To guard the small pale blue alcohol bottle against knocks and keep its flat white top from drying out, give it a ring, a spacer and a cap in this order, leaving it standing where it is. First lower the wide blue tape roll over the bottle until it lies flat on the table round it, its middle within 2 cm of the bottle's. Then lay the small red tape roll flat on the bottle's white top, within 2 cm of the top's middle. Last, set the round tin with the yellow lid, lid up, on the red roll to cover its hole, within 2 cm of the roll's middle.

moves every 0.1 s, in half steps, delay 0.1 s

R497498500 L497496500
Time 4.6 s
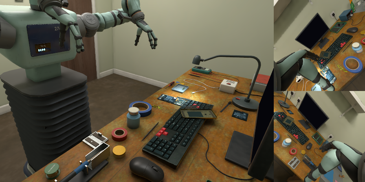C526 R445532380500600500580500441081t513490603i518589604m503589605e382485334 L505541454500600499419501559081t513510603i518411604m503410605e486509542

R503504500
R510514500500498500500
R524534499500492500500m500499500 L498498501
R539554496500490500500
R549568496499488498500t500503501i500498501
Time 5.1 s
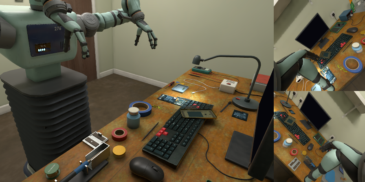C526 R451540380499600500583501444081t513490603i518589604m503589605e387492333 L505541454500600499419500559081t513510603i518411604m503410605e487509542

R554574495500486497500t500508502i500495501m500498500
R555576496502484499500t500503501i500498501
R553578498500484497500t500499500
R553582498500486497500t500497499
R553584498500486497500
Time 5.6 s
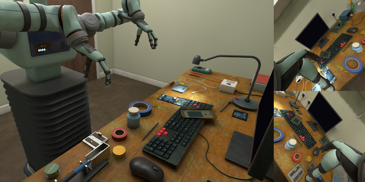C526 R467562379499600501590501456081t513492604i518587605m503587605e398513333 L505541454500600499419500559081t513510603i518411604m503410605e486509542

R550586497499486498500
R545586496499484498500
R539586498500484497500
R533590498500486497500
R528590497500490497500
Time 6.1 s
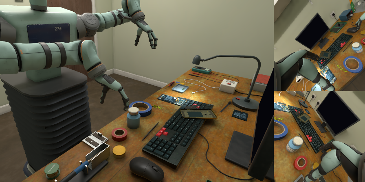C526 R480587379498600500595502469081t513492604i518587605m503587605e403533336 L505541454500600499419500559081t513510603i518411604m503410605e486509542

R520586497500494497500
R512568499
R504544502
R498522501
R497506500
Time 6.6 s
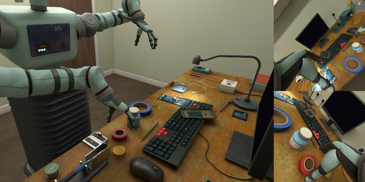C526 R483603379499600501596501472081t513492604i518587605m503587605e403544339 L505541454500600499419500559081t513510603i518411604m503410605e486509542

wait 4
R497496500
R494494499
hold
hold
hold
